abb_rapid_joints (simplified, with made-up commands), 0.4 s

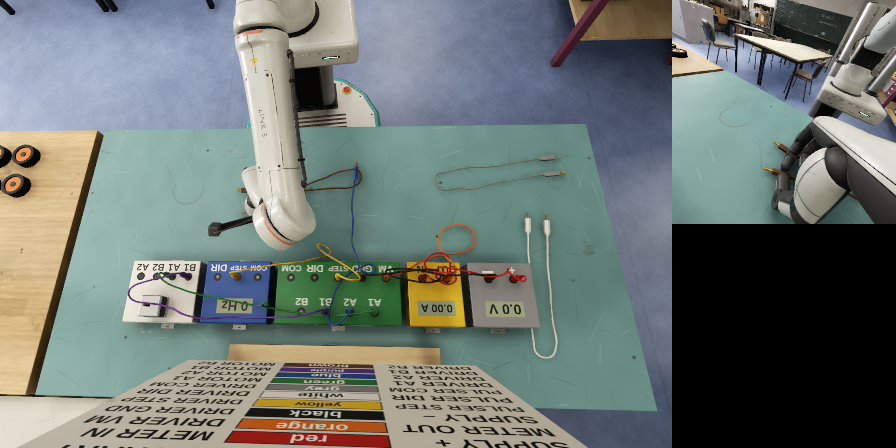R joints 0 52 69 -159 -118 43, 616 -108 2, 4 -30 -95, -99 -13 0, 0, tips 25 53 154, 26 79 157, 9 63 92, -14 61 82, -31 58 74. Torso joints 495. Base. Camera 933 100 774, -32 -2 -95, 8 100 -5
MoveAbsJ [-0.4,51.8,69.0,-158.6,-117.5,42.7], v10, fine, tool0;
g_MoveTo 0.0;
Set_thumb [24.6,52.8,154.4];
Set_index [25.9,79.2,156.8];
Set_middle [9.4,63.3,91.5];
Set_ring [-14.2,60.5,81.7];
Set_little [-30.8,58.4,74.3];
Set_torso [494.9];
Set_base [0.0,0.0,0.0];

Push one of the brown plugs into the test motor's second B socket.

MoveAbsJ [0.1,54.4,64.1,-154.6,-121.6,47.0], v50, fine, tool0;
Set_thumb [24.5,54.3,153.9];
Set_index [26.4,77.7,156.3];
Set_middle [9.4,63.3,92.5];
Set_ring [-14.2,59.5,81.7];
Set_little [-30.0,57.8,75.0];
Set_base [0.0,0.1,0.0];
